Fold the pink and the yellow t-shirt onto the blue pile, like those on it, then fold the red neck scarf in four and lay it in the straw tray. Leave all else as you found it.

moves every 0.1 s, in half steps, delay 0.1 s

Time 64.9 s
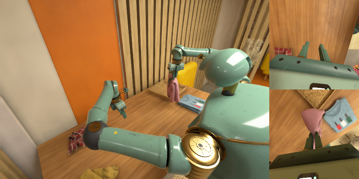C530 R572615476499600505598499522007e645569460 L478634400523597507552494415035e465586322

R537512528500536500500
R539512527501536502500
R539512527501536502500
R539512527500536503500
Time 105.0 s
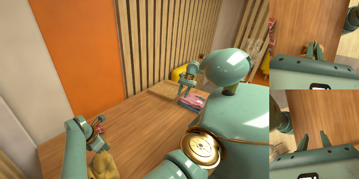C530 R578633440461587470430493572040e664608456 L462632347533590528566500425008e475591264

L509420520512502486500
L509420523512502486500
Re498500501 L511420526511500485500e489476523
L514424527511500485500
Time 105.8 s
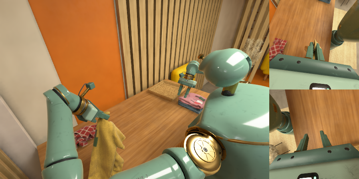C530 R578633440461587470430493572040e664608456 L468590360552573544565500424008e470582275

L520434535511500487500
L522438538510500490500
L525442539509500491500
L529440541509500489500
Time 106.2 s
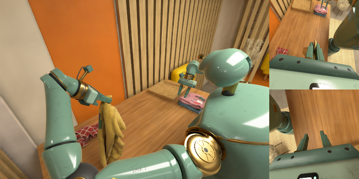C530 R578633440461587470431493572040e664608456 L471575367557566549565501424008e468579281

L532442546509498489500
L536444551509498491500e499472537
L540444553509500491500
L544446555510500490500
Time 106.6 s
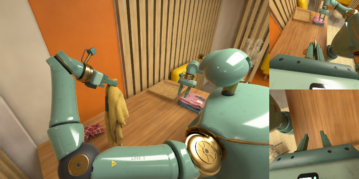C530 R578633440461587470430493572040e664608456 L479560378561559553565500424008e467573290

L544448559510500490500
L545450564510500490500
L549452566510500490500
L548460561510498490500
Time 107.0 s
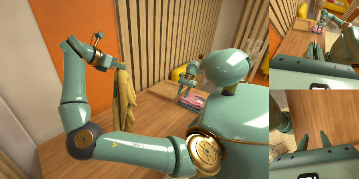C530 R578633440461587470430493572040e664608456 L488546392566550556565501424008e467567302

L531480537505498494495
L510500510
hold
L498510497502500499500
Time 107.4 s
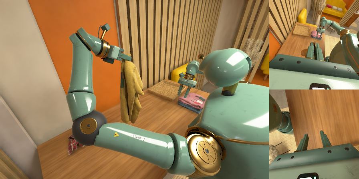C530 R578633440461587470430493572040e664608456 L494541398567546558565501424006e468565310

hold
L502508499
L502508499
hold
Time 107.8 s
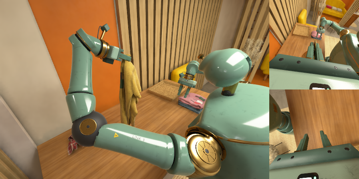C530 R578633440461587470431493572040e664608456 L494541398567546558565501424006e468565310

hold
hold
hold
hold
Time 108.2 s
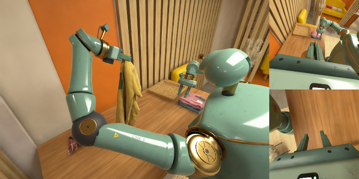C530 R578633440461587470431493572040e664608456 L494541398567546558565501424006e468565310

hold
hold
hold
hold
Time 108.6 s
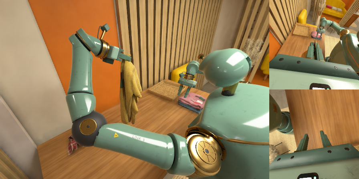C530 R578633440461587470431493572040e664608456 L494541398567546558565501424006e468565310

hold
R478488496491500509504 L503514500
R455466492484500519507 L505520504
R450460491479500522500 L506524505
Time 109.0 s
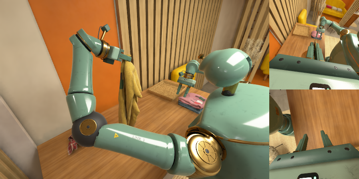C530 R573629439455582465431493572047e661610457 L494542399567546558565501424006e468565310

R449462490479500522505 L508524504
R449464490480500524500 L508522504
R447464491480500524504 L506522505
R446464489480500524500 L506524505
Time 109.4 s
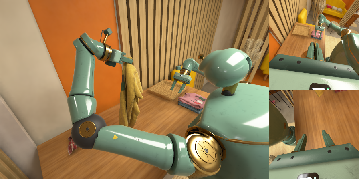C530 R562619436444569454432493573057e655613458 L495545400567546558565501424006e467567309

R447466488480500524504 L507524503
R452468488482500523500 L505522504
R455468488479500522506e456534497 L507520503
R456470487479502522500e457538491 L506520501e500500493
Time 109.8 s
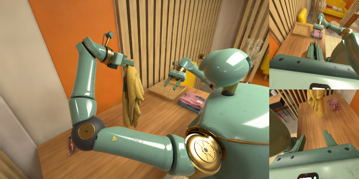C530 R549608433433548443433493574066e643621459 L497548401567546558565501424006e467569309

R455472485480502524506 L506522501
R457472484479500525500 L506522501
R457472488479500525506 L504522502
R460474489479500525500 L502522503
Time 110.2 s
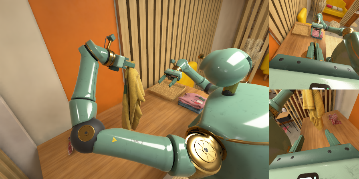C530 R539599430426526438434493575078e633629456 L498551402567546558565501424006e466570308

R461474486479500525506 L504522502
R460472485480502524500 L504522502
R461474483479502522506 L504524502
R462474485477500523500 L503524500
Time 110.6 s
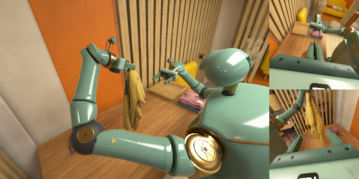C530 R531591427423505436436494576091e626634453 L498554403567546558565501424006e466571308

R466478487480500524500 L503520500
R480490489489500515500 L503514500
R495502496
hold
